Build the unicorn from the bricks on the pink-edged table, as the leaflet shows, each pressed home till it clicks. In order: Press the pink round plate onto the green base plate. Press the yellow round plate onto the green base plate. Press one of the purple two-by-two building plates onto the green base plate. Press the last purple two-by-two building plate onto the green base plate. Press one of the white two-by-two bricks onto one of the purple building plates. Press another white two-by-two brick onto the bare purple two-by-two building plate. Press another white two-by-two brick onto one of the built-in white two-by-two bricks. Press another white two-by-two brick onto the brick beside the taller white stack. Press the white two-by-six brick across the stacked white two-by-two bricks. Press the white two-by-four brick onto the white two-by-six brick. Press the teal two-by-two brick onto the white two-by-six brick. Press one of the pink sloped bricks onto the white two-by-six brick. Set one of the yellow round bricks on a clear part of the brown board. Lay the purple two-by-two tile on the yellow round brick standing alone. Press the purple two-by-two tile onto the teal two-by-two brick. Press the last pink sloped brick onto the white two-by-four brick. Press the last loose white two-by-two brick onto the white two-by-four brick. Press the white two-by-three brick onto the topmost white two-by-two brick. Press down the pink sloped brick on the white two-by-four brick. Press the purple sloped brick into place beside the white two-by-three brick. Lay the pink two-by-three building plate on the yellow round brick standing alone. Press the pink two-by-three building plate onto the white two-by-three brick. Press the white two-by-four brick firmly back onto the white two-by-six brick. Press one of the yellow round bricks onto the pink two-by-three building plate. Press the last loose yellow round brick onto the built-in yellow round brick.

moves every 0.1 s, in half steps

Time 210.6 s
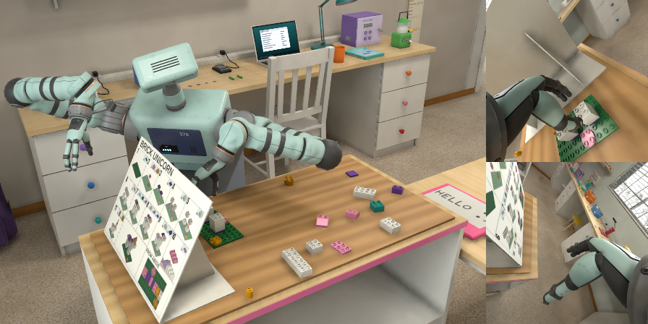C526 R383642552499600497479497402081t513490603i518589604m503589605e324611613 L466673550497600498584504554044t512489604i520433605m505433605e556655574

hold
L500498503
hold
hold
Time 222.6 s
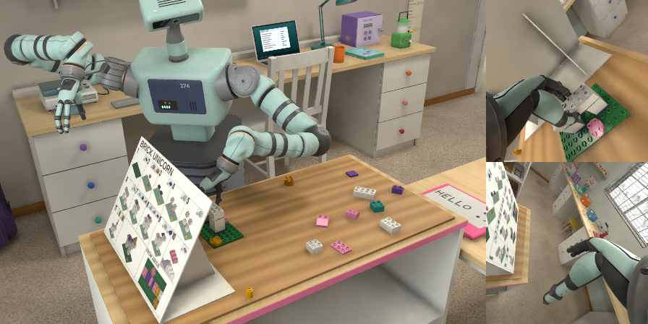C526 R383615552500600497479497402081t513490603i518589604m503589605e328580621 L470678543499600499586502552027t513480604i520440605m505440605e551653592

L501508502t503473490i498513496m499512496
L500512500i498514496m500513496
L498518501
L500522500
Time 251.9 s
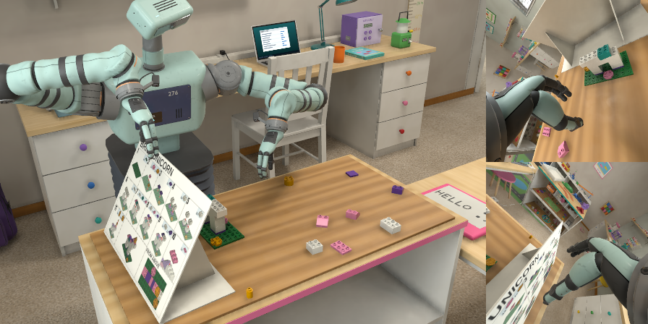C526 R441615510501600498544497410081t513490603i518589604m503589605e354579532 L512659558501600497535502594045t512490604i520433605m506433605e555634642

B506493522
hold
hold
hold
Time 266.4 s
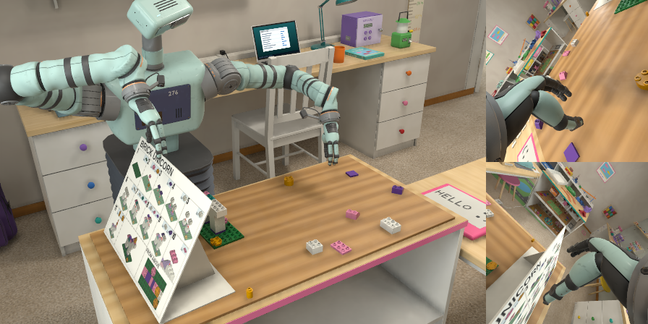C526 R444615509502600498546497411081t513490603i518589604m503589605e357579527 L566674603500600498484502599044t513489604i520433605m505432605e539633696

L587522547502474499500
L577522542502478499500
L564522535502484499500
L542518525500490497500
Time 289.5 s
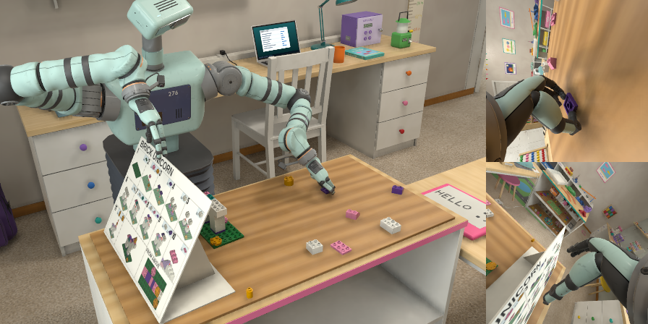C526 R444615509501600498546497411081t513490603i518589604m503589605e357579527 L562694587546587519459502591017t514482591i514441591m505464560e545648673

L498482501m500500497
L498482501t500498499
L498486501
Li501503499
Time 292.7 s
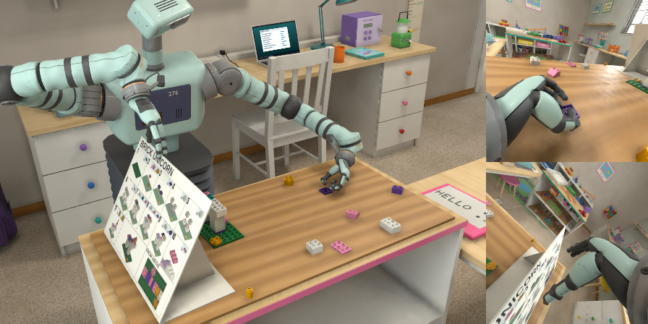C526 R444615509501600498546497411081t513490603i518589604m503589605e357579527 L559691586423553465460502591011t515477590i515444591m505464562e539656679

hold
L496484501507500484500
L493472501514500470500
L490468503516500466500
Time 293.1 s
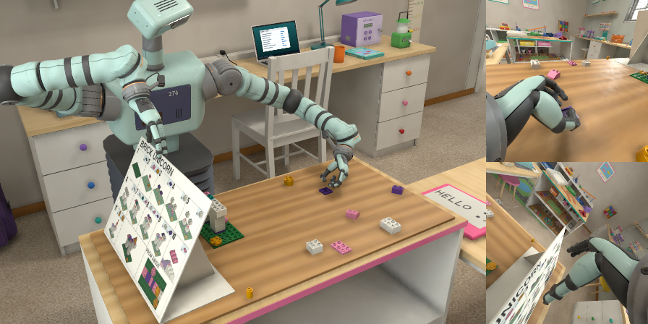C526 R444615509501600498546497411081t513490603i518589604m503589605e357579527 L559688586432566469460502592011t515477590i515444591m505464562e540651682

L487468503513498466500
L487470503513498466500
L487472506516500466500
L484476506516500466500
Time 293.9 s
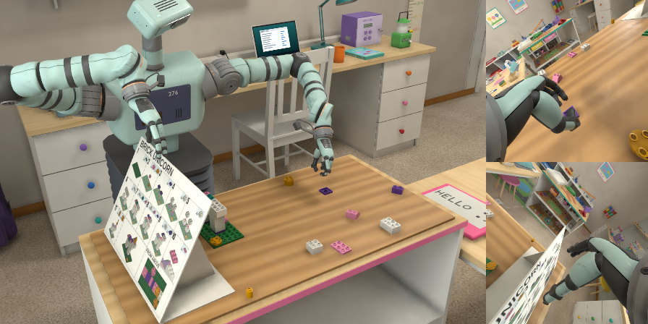C526 R444615509501600498546497411081t513490603i518589604m503589605e357579527 L553680589476596488459502591011t515477590i515444591m505464562e547618687

L473490512514500467500
L471492512514498467500
L472492513514500467500
L482492507509500479500
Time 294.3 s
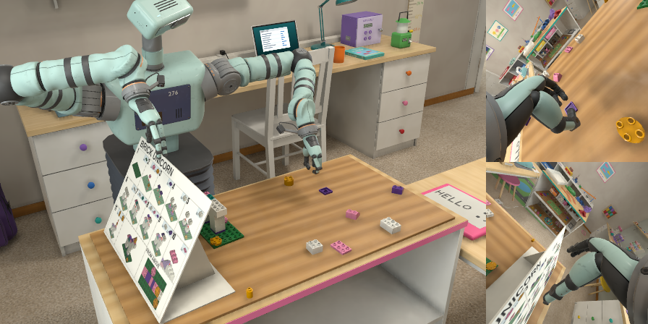C526 R444615509501600498546497411081t513490603i518589604m503589605e357579527 L548679592500600497460502592011t515477590i515444591m505464562e547615685

L493494504
hold
hold
hold
L500496503499500498500
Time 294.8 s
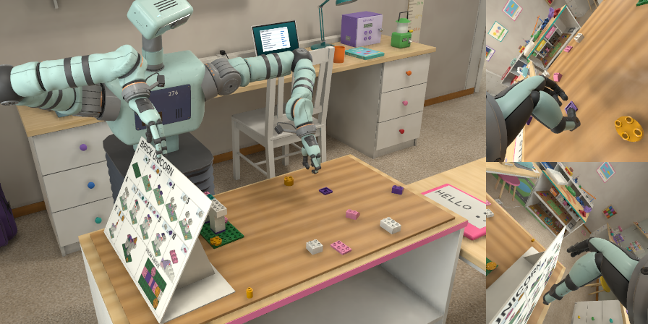C526 R444615509501600498546497411081t513490603i518589604m503589605e357579527 L548679592501600498459502591011t515477590i515444591m505464562e548614685

Lt500501501i500499502
L497498503t500506507i499492509m499499508
Lt500516513i500480513m499490527
Lt501524513i502472510m499465540
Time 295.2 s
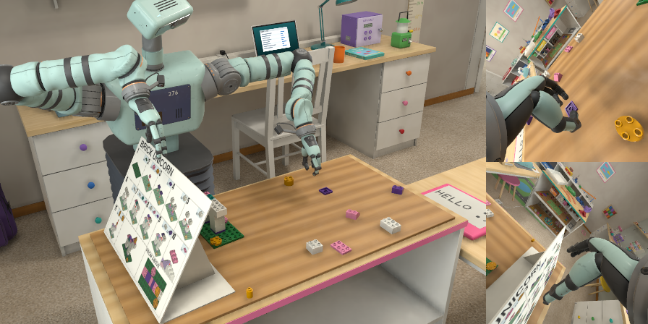C526 R444615509501600498546497411081t513490603i518589604m503589605e357579527 L548680592501600498459503591022t515483597i514434601m504463573e547615685

Lt499524507i504478504m500454533
Lt499516501i505489500m501462515
Lt498509499i504496500
Li503498500m501488500
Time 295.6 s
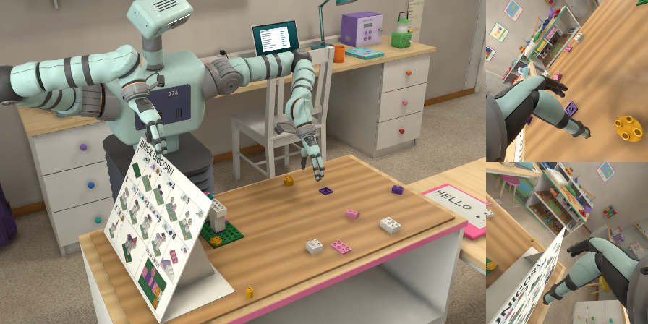C526 R444615509501600498546497411081t513490603i518589604m503589605e357579527 L548679592501600498459503591080t514507604i519412605m505418605e547615685

Lt499503499
hold
hold
hold
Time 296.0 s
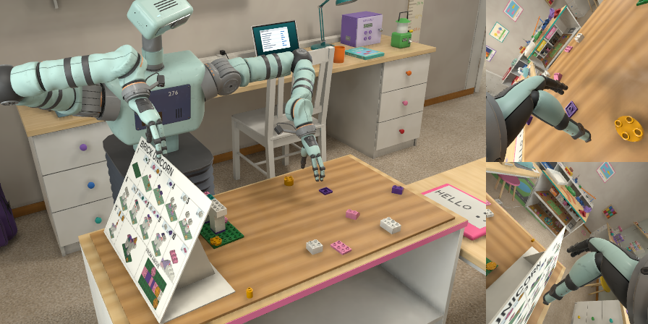C526 R444615509501600498546497411081t513490603i518589604m503589605e357579527 L548680592501600498459503591081t513510603i520411604m505411606e547615685

L495496504500508500500t500490501i500507501m500505499
L490496506500520500500t500485501i500513501m500511499
L485496510500536500500t500485501i500513501m500511500
L482496513500550500500t500488500i500511500m500512500e496466501
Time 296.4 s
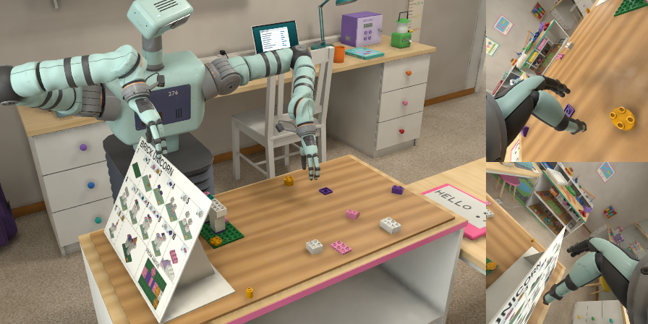C526 R444615509501600498546497411081t513490603i518589604m503589605e357579527 L545680593501600498479502598060t513496605i520424606m505421605e547612686

L482496513500556500500t500494500i500510500m500512500e497464497
L483496511500558500500t500494500i500508500m500511500e501470489
L485496510500558500500t500496500i500504500m500505500e502492493
L485494510500558500500m500501500e505516493
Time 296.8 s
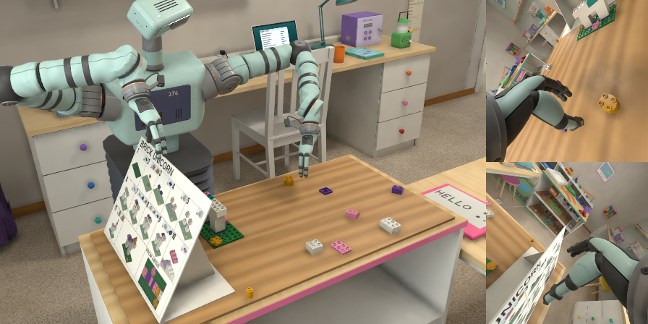C526 R444615509501600498546497411081t513490603i518589604m503589605e357579527 L542680595500600498522502597044t513489605i520433606m505432605e546607686

L482496510500560500500t500488499i499506499m500504499
L482494510500560500500t500498500i500502500m500501500
L483496511500560500500t500501500i500499500m500501500
L482496510500560500500
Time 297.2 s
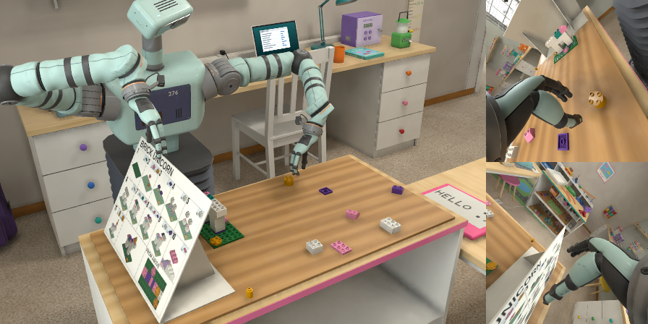C526 R444615510501600498546497411081t513490603i518589604m503589605e357579527 L539679597499600498563502578039t513486604i520435606m505434605e548615685

L482496510500560500500
L482498510500558500500
L483498511501558502500
L482498513502558499500
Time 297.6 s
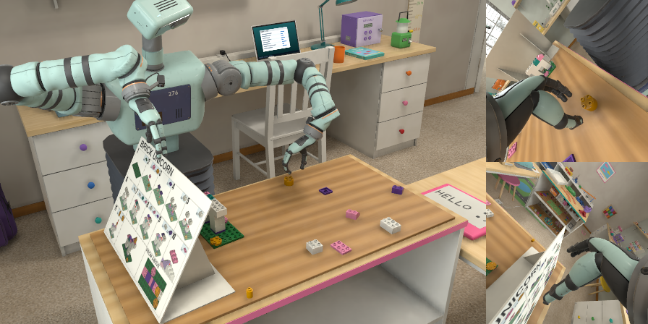C526 R444615509501600498546497411081t513490603i518589604m503589605e357579527 L535680599498600498591503542041t513487604i520434606m505434605e550622679

L481498511502552499500
L482500510500542500500
L486504509500528500500
L490504506502514499500
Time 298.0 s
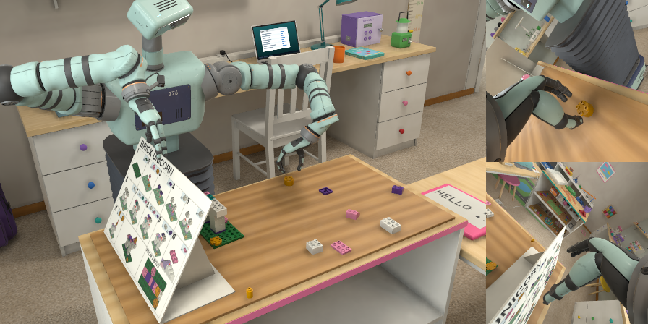C526 R444615509501600498546497411081t513490603i518589604m503589605e357579527 L533681601498600499599502515041t513487604i520434606m505434605e552626674

L493502504
hold
hold
hold
L495508504
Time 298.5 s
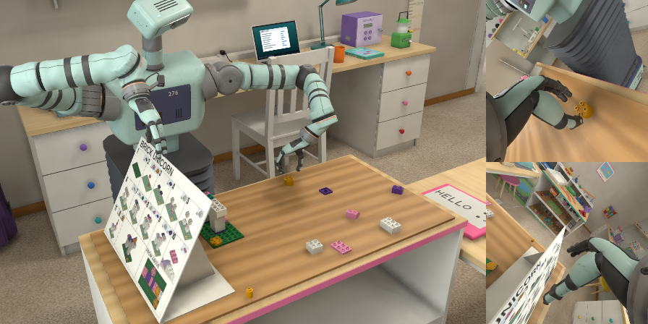C526 R444615509501600498546497411081t513490603i518589604m503589605e357579527 L532681601498600500599502515041t513487604i520434606m505434605e552626673

L492520506500500503500
L491532505
L494538502
L497528503
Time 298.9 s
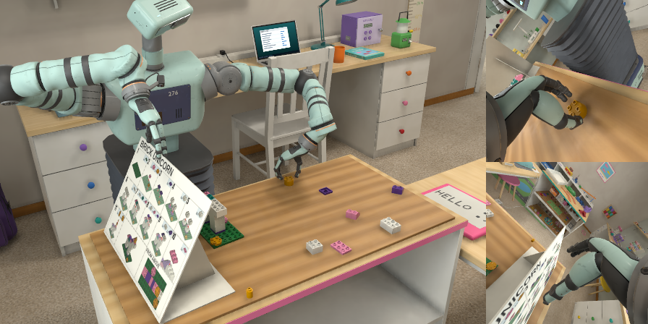C526 R444615509501600498546497411081t513490603i518589604m503589605e357579527 L531687602496600500599504515041t513487604i520434606m505434605e551632673

L497516503
hold
hold
L498498501
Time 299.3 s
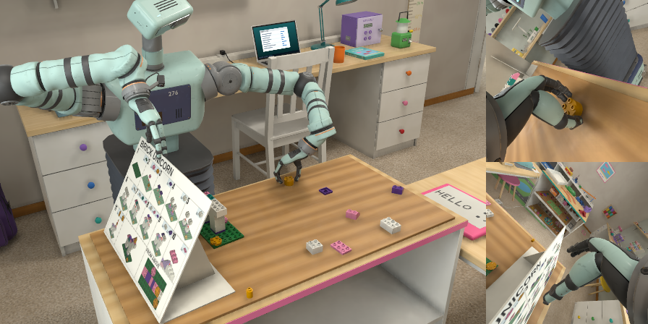C526 R444615509501600498546497411081t513490603i518589604m503589605e357579527 L531691602497600500599503515041t513487604i520434606m505434605e551633673

Lt500495500i500506500m500505500
Lt500490500i500511500m500510500
Lt500496500i500502500m500501500
Li500502500m500501500
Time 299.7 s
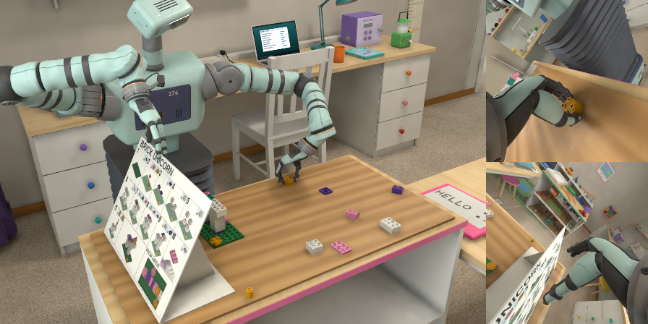C526 R444615509501600498546497411081t513490603i518589604m503589605e357579527 L531691602497600500599503515028t513481605i520441606m505440605e550633673

Li500502500m500501500
Lt500496499i500506499m500504499
Lt500493499i499506499m500504499
hold
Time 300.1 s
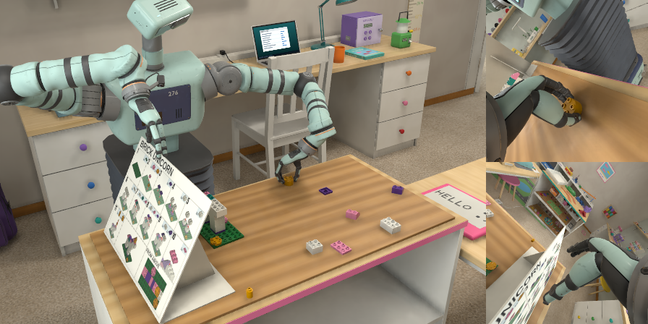C526 R444615509501600498546497411081t513490603i518589604m503589605e357579527 L531691602497600500599503515027t513481604i520443605m505441605e550633673

hold
Lm500503500
L498494501
L498488501
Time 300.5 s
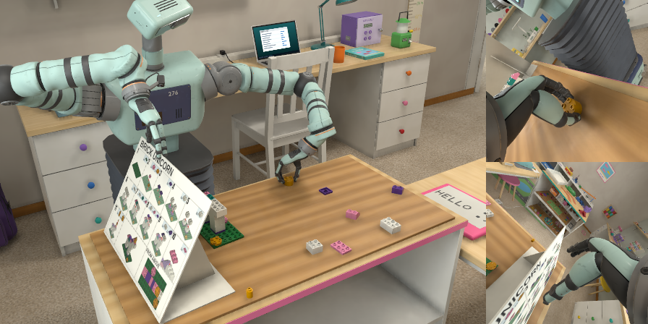C526 R444615509501600498546497411081t513490603i518589604m503589605e357579527 L531691602497600500599503515026t513481604i520443605m505441605e551633673

L498480501
L498472501
L497462500
L496458501
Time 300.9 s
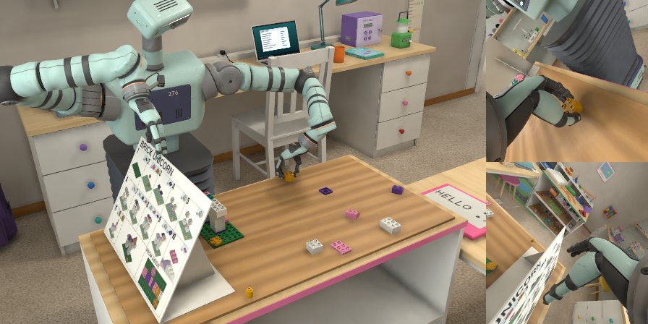C526 R444615509501600498546497411081t513490603i518589604m503589605e357579527 L531685602497600500599503515026t513481604i520443605m505441605e551629674

L497464503
L498476501
L498486501
hold
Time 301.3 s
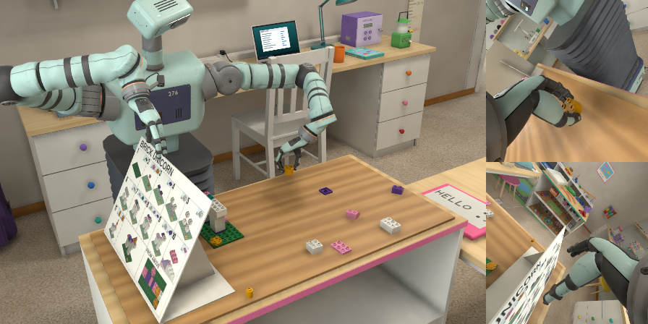C526 R444615509501600498546497411081t513490603i518589604m503589605e357579527 L531680602497600500599503515026t513481604i520443605m505441605e552625674

hold
hold
L503498487
L508500469500496500500
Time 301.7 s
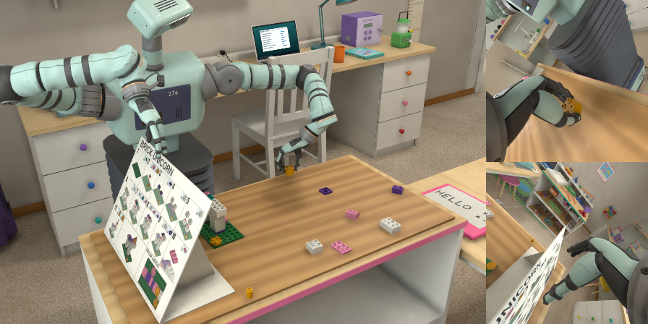C526 R444615510502600498546497411081t513490603i518589604m503589605e357579527 L532680600497600500599503515026t513481604i520443605m505441605e552626673

L519502445499488498500
L528504424497482497500
L530504415497478497500
L531504409496474498500
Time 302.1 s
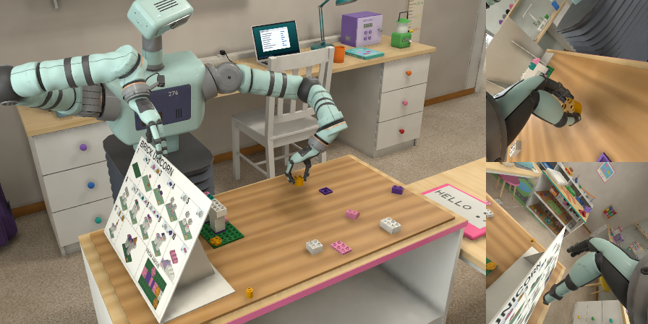C526 R444615509501600498546497411081t513490603i518589604m503589605e357579527 L538682583497600499596503529026t513481604i520443605m505441605e553634661

L531508409496474498500
L529512413497476497500
L525522424497480497500
L521528441497484497500
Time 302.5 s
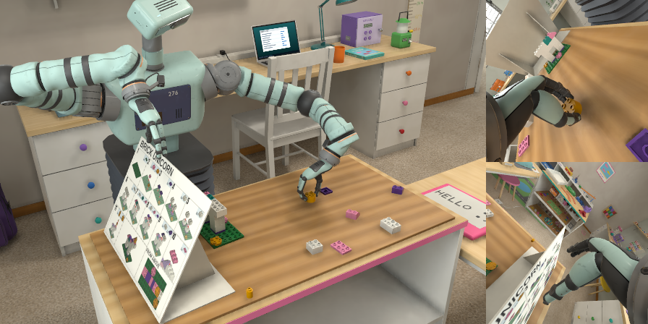C526 R444615509501600498546497411081t513490603i518589604m503589605e357579527 L544686566498600498590503543026t513481604i520443605m505441605e552641646

L511528467
L504522489
L499510498
L498500501t501495499i500502500
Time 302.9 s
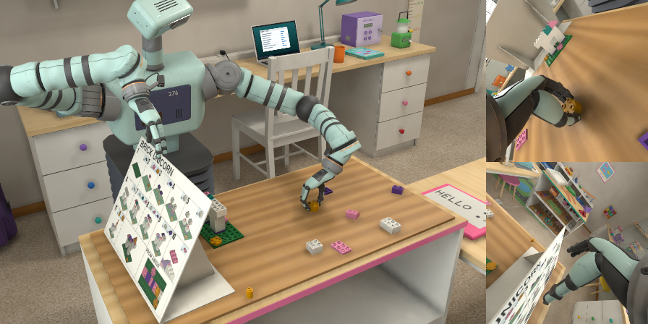C526 R444615509502600498546497411081t513490603i518589604m503589605e357579527 L545691562499600497589503546026t513481604i520443605m505441605e551644642

Lt500498500i500501500m500501500
L498498501499500498500t500501500i500499500m500499500
Lt500502500i500499500m500499500
Lt500502500i500498500m500498500
Lt500502500i500497500m500497500
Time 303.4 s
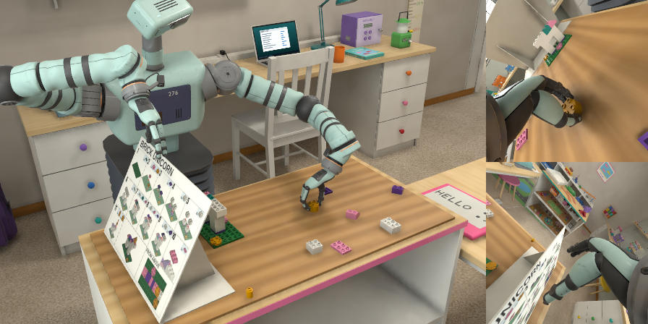C526 R444615509501600498546497411081t513490603i518589604m503589605e357579527 L545691562499600496589502546030t513483605i520442606m505440606e551644642

Lt500505500i500493500m500494500
Lt500506500i500492500m500493500
Lm500495500
hold
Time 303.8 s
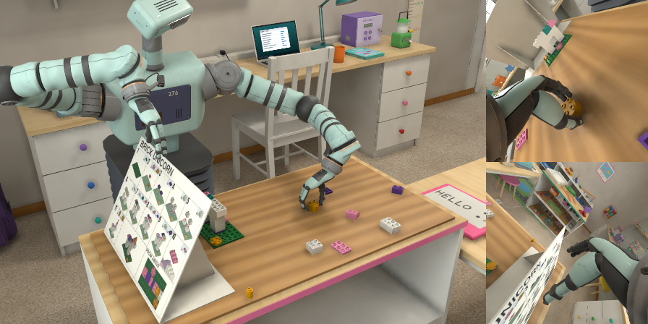C526 R444615509501600498546497411081t513490603i518589604m503589605e357579527 L546691562499600496589502546042t513488605i520434606m505433606e551644642

Lt500501500
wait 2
L498494501
L498488501
L498478501
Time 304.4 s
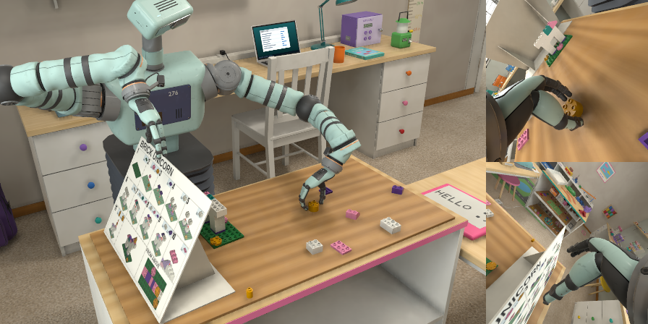C526 R444615509501600498546497411081t513490603i518589604m503589605e357579527 L546690562499600496589502546044t513489605i520433606m505432606e551644642

L497466503
L497456503
L498454501
L498470501
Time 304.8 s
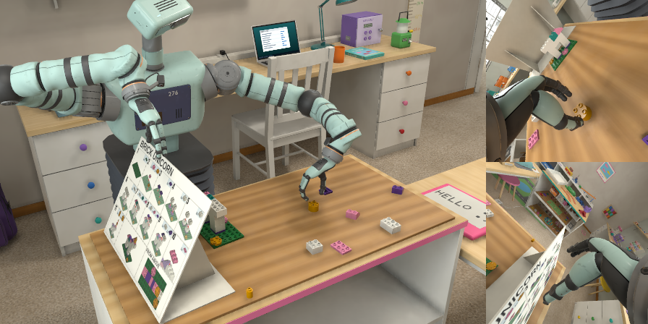C526 R444615509502600498546497411081t513490603i518589604m503589605e357579527 L546681562500600496589502546044t513489605i520433606m505432606e552640642

hold
L498496501
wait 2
Lt500502500i499496500m500504498
Lt500508501i497489501m499518490
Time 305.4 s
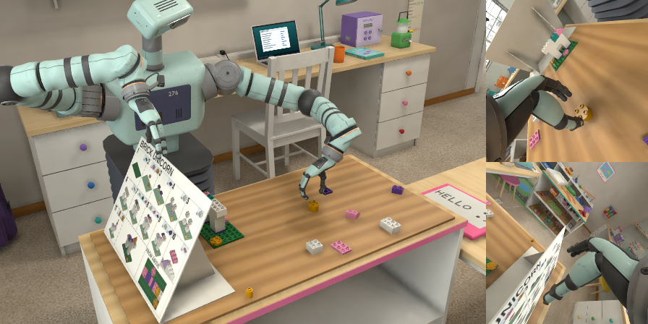C526 R444615509501600498546497411081t513490603i518589604m503589605e357579527 L545681562499600496589502546045t513490605i520432606m505433605e553639642

Lt500516500i496486500m499529474
Lt500518499i495483498m500525466
Lt500513498i495488498m501513472
Lm501504485
